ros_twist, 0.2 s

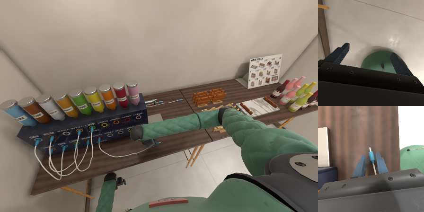R 522 -113 842, 8 -49 -87, -99 -15 0, 26. L 439 243 429, 0 0 -100, 0 -100 0, 110. Base. Camera 136 -23 1612, 66 -19 -72, -28 -96 0

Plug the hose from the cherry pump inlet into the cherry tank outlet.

right_twist: {linear: {x: -0.002, y: -0.014, z: -0.023}, angular: {x: 0.00, y: 0.00, z: 0.00}}
right_gripper: {position: 0.026}
left_twist: {linear: {x: 0.000, y: 0.000, z: 0.000}, angular: {x: 0.00, y: 0.00, z: 0.00}}
left_gripper: {position: 0.110}
cmd_vel: {linear: {x: 0.000, y: 0.000}, angular: {z: 0.00}}
